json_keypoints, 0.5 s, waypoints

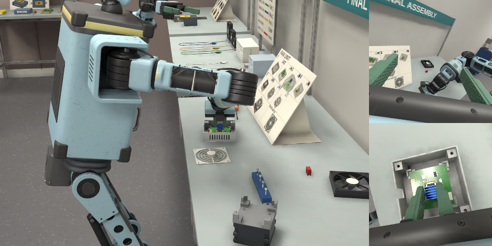R 438 8 55, 21 48 -85, 92 -40 0, 21. L 386 216 460, 49 -87 -7, -86 -50 14, 110. Base. Camera -220 -1513 756, 29 87 -39, 94 -33 -2
{"right": {"points": [412.5, -49.6, 157.1, 419.4, 16.0, 54.8, 456.9, -0.4, 54.9]}, "left": {"points": [327.4, 320.4, 468.7, 330.4, 184.0, 469.1, 441.9, 248.3, 451.3]}, "base": [0.0, 0.0, 0.000]}

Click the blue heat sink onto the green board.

{"right": {"points": [416.5, -39.8, 140.1, 433.5, 21.5, 37.8, 451.8, 13.3, 37.9]}, "left": {"points": [327.2, 320.6, 468.8, 330.2, 184.2, 469.3, 441.7, 248.5, 451.5]}}
